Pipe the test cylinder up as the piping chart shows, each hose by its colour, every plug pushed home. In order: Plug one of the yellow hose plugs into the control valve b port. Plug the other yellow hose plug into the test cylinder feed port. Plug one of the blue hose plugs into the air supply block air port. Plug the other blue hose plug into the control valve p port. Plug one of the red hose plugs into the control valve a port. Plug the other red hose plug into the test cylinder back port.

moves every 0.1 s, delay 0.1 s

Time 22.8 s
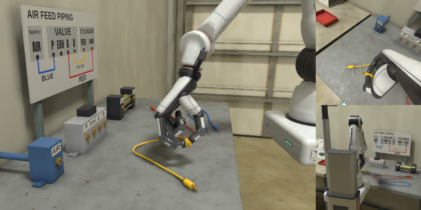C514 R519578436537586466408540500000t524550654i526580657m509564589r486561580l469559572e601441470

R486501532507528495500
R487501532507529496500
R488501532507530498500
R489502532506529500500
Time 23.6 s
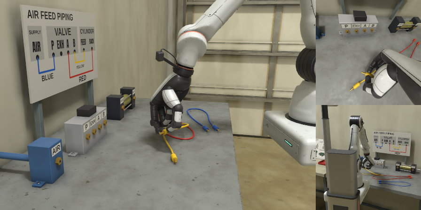C514 R506580462509589456444541572000t524550654i526580657m509564589r486561580l469559572e600441472

R483505530508532501500
R478502532509532502500t504514494
R470496534512531504500
R462493533512527505500
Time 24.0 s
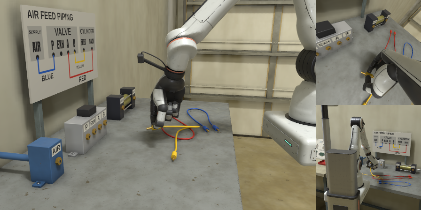C514 R495582478485594469490530595000t524550654i526580657m509564589r486561580l469559572e592444471

R453495531511523506500
R450502527510518506500
R455510521508513504500
R463512515505508502500
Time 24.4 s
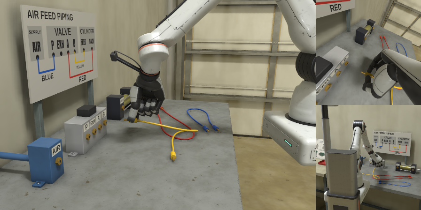C514 R474581492471595489519517597000t524550654i526580657m509564589r486561580l469559572e576452470

R475508508
R485503503
R491501501
R494501501
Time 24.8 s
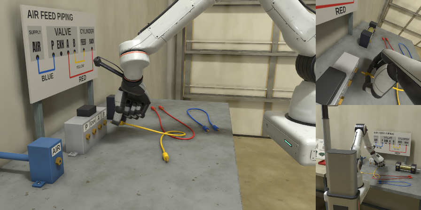C514 R464584495471595493524514596000t524550654i526580657m509564589r486561580l469559572e565461470

R497500500
R499500500500500501500
hold
hold
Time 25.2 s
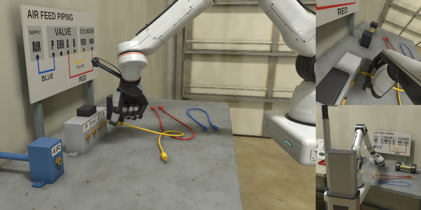C514 R462585495470595493523514596000t524550654i526580657m509564589r486561580l469559572e564462470

hold
R499499501
R497499502
R497499502
R498499501
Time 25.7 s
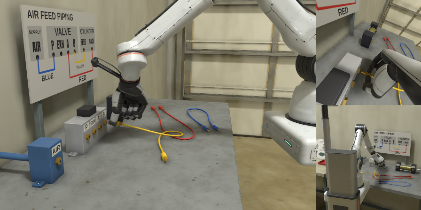C514 R461585496470595493523514596000t524550654i526580657m509564589r486561580l469559572e563462470

R499499501
hold
hold
hold
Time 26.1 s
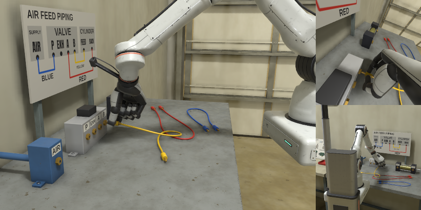C514 R460585496470595493523514596000t524550654i526580657m509564589r486561580l469559572e563463470

hold
R500499500
R498499500
R497500501
R498500502
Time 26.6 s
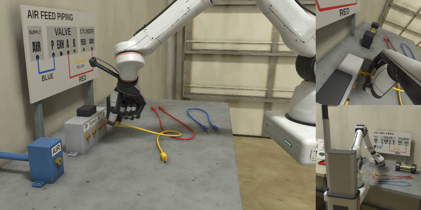C514 R460585496470595493523514596000t524550654i526580657m509564589r486561580l469559572e562463470

R499499501
R500499500
hold
hold
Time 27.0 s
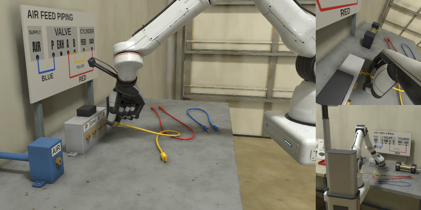C514 R459585496470595493523514596000t525550654i526580657m509564589r486561580l469559572e562464470

R499499501
R498499501
R496498501t504514494i503485491
R495498501
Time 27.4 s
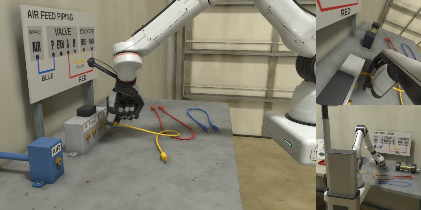C514 R458585497470595493523514596000t524550654i526580657m509564589r486561580l469559572e561464470

R493498502
R492498501
R491498501500499500500
R490498501
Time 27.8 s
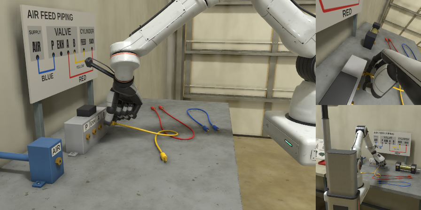C514 R456585497470595493524514596000t524551654i529580656m509564589r486561580l469559572e560465471

R489498501
R490499501
Rt502514494
hold
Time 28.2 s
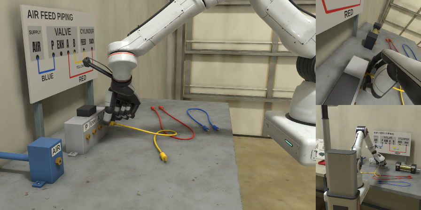C514 R455585497470595493524514596000t524551653i529580656m509564589r486561580l469559572e559467471

hold
R491499500
hold
hold
hold
R490498500
R489498501
R489499502
hold
R488498501
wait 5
R493499501500499500500
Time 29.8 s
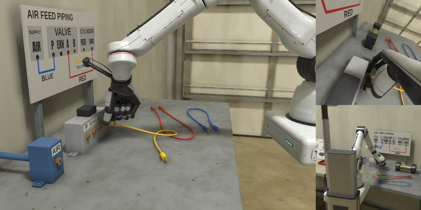C514 R455585497470595493525514596000t523551653i528580656m509564589r486561580l469559572e559467471

R497500501500500500500t502510495i500489494
R498500500t501504498i500496498
R499500500t500499500i500501500
hold
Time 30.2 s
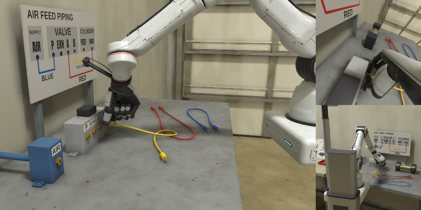C514 R455585497470595494525514596000t522550653i528580656m509564589r486561580l469559572e559467471

R500500500
R505501498t500499500i500501500
R512502496t500495500i500504500
R517502496t501491502i499509500m500498507r500497504l500500504
R517500496t502502502i497502501m500498516r500496514l501496512
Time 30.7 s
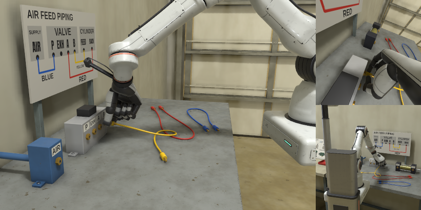C514 R457586497470595494525514596004t523548653i528583656m509564589r486561580l469559572e560465470

R512499498t501507501i497501500
R506500499i498500500l501498507
Rt500505500
Ri500501500
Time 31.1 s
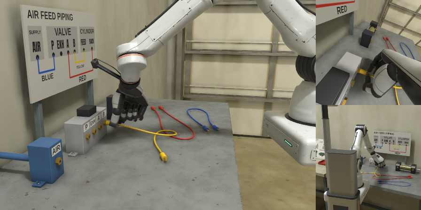C514 R462586495470595494524514596003t524550655i525587657m509561604r486557593l470555584e563463470

R500498500
R499498501t500503500
R498499501
R497500502t500498499
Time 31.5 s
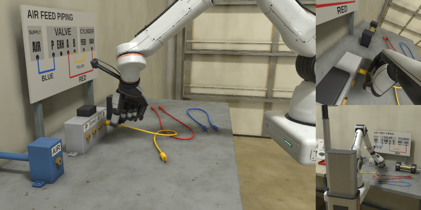C514 R462586495470595494524514596001t524553655i525589657m509562605r486557594l470555585e563463470

R496500502t501503497i501494498m500500498r500500498l500500498
R496500502t502510494i502488495m500500495r500500496l501500496
R496499501t503515493i503485493r500500496
R496499502i502489495m500500495r500500496l501501496
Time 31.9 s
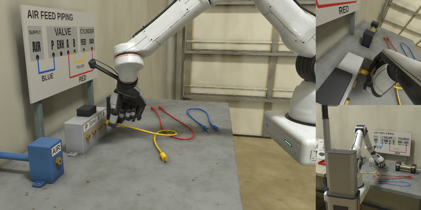C514 R460586496470595494525514596000t523554654i526585655m509562604r486557592l470555583e562464470

R495499502t504514494i502489495m500500496r500501496l501501496
Rm500500496r500501496
R495498501i502488495m500500496r500501496l500501497
Rm500500496r500501496l500501497
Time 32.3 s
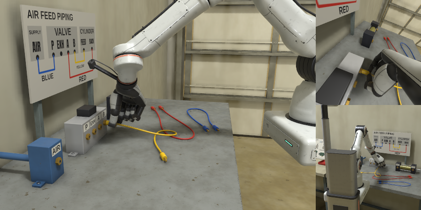C514 R460586496470595494525514596000t521556653i526583655m509562597r486558586l471556578e561464470

Rm500500496r500501496l500501497
Rt505514494m500501496r500501497l500501497
hold
Rm500502498r499502498l500501499
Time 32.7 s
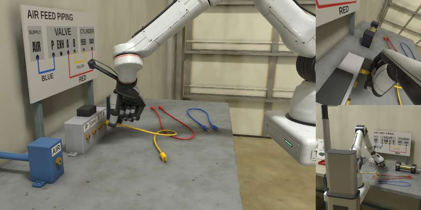C514 R459586496470595494525514596000t521556653i526583655m509562592r486559582l470558574e561464470

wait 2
R497499501
R499499501500500500500r500501499l500501500
R499499500t504507496i501492496m500499503r500500502l501499502
Rt503494501i500502499m500499508r500498509l501499505
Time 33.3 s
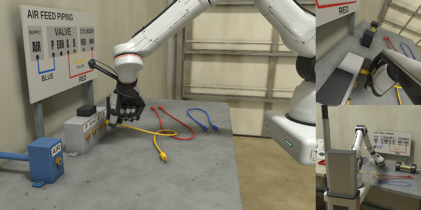C514 R460586495470595494525514596000t522557653i526583655m509564589r485560580l469559573e561464470

R499499501t502485501i499508501m499498514r500498507l502496508
Rt502484502i498509502m500497508r500498510l501498509
Rt501488501i499508502m500498506
Rt500496501i499502501m500500503r500499504l500500503
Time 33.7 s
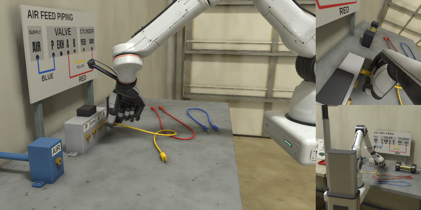C514 R459586496470595494525514596011t524544654i525591656m509561602r486558589l470556581e561464470

Rm500502503r500500502l500500501
Rt500502500i500499500r500500501
Rm500501501
R501498500t500504500i500497500
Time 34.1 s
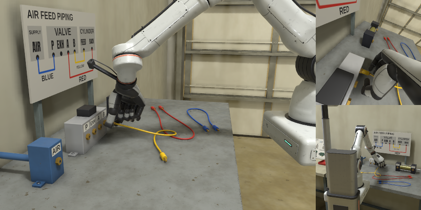C514 R459586496470595494525514596016t524540655i524593657m509562605r486557594l470556584e561464470

R503498500t500502499i500497499r500500499
R506498500t500501500r501500500
R507499500500499500500t500501499i500497499r500500499
R506499500t501504498i501494498m500500496r500501496l500500497
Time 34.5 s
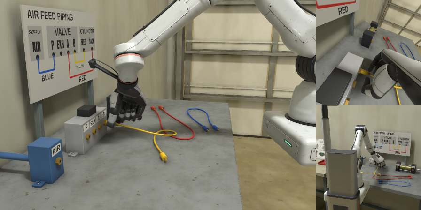C514 R461586495470595494525514596012t524543654i525591656m509562605r486557594l470556584e562464470

R504500500t500503500i500496500m499500500r499500500l500499500
Rt500503501i500496501m500500501r500500502
Ri500497501l500500502
Rt500503500i501495500r500500501
